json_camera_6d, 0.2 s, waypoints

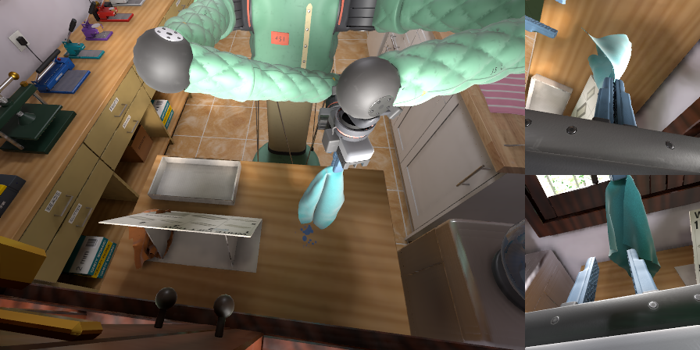R 212 -73 668, -9 92 -38, -99 -6 9, 38. L 168 -21 542, 5 52 85, 15 84 -53, 2. Base. Camera 868, -5 -53 -85
{"right": {"position": [0.212, -0.073, 0.668], "rotation": [-0.064, -0.382, -0.922, -0.994, -0.057, 0.092], "gripper": 0.038}, "left": {"position": [0.168, -0.021, 0.542], "rotation": [0.987, -0.156, 0.035, 0.151, 0.837, -0.526], "gripper": 0.002}, "base": [0.000, 0.000, 0.000]}

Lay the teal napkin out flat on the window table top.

{"right": {"position": [0.211, -0.073, 0.668], "rotation": [-0.065, -0.373, -0.925, -0.993, -0.066, 0.096], "gripper": 0.038}, "left": {"position": [0.168, -0.021, 0.543], "rotation": [0.987, -0.155, 0.036, 0.151, 0.837, -0.526], "gripper": 0.000}, "base": [0.000, 0.000, 0.000]}
